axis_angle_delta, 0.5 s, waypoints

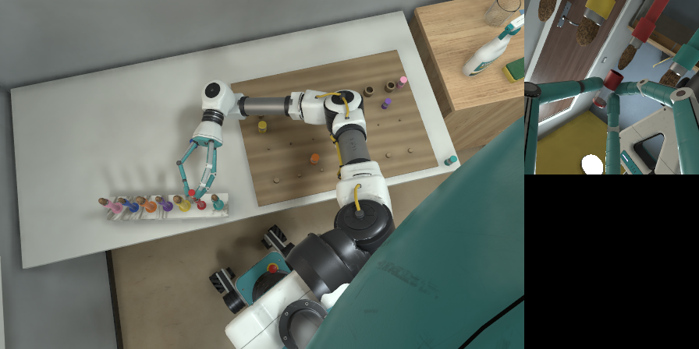R 374 9 194, -66 75 -2, -75 -66 0, 11, tips 0 -18 199, 6 7 198, -6 6 197. Base. Camera 91 1 1212, 20 -16 -97, -62 -79 0

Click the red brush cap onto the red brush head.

position: 0.0 0.1 -1.3; rotation: -0.36 -0.93 -0.04 0.4; gripper: 0.0; thumb: 0.0 0.9 -0.3; index: -0.4 -0.6 -0.2; middle: 0.3 -0.5 -0.1
base: 0.0 0.0 0.0
